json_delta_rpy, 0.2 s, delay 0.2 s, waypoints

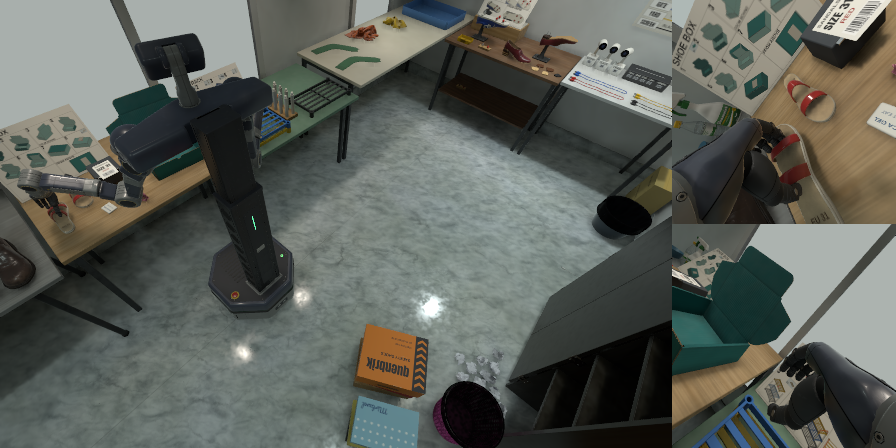R 441 -331 949, 45 21 -87, 78 37 50, 50, tips 15 14 124, 21 80 125, 4 79 125, -13 80 121, -27 82 109. L 478 527 877, -14 20 -97, -98 9 16, 66, tips 15 -10 124, 21 -91 125, 4 -90 126, -12 -87 122, -28 -88 109. Base. Camera -930 407 1976, 36 -47 -80, -75 -66 5

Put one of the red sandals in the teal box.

{"right": {"position": {"x": 0.4, "y": -0.5, "z": 0.5}, "rotation": {"roll": 0.0, "pitch": 0.2, "yaw": -0.1}, "grip": 0.51, "thumb": {"thumb_x": 0.1, "thumb_y": 0.0, "thumb_z": -0.3}, "index": {"index_x": -0.8, "index_y": -0.5, "index_z": 0.0}, "middle": {"middle_x": 0.1, "middle_y": -0.1, "middle_z": -0.2}, "ring": {"ring_x": 0.0, "ring_y": 0.1, "ring_z": 0.0}, "little": {"little_x": -0.5, "little_y": 0.5, "little_z": 0.1}}, "left": {"position": {"x": -22.8, "y": -67.4, "z": 51.9}, "rotation": {"roll": 2.7, "pitch": -6.2, "yaw": -14.6}, "grip": 0.53, "thumb": {"thumb_x": 0.1, "thumb_y": -14.1, "thumb_z": -0.8}, "index": {"index_x": -0.2, "index_y": 8.7, "index_z": 1.0}, "middle": {"middle_x": -0.1, "middle_y": 4.6, "middle_z": -0.6}, "ring": {"ring_x": 0.0, "ring_y": 1.1, "ring_z": 0.1}, "little": {"little_x": 0.3, "little_y": 0.3, "little_z": -0.6}}, "base": {"forward": -0.1, "left": -0.6, "turn_left": 0.0}}
